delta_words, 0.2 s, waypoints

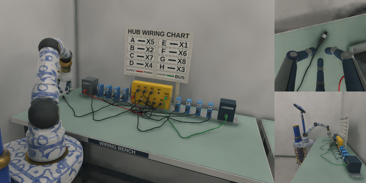R -442 481 1423, -12 97 23, 89 1 45, 29, tips 0 -22 147, 19 11 146, -19 11 147. Base. Camera 545, 2 31 95, 100 -6 0

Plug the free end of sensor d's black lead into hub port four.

R left 1 down 4 away 4 open 1t500500499i501501500m499500500 B500500500
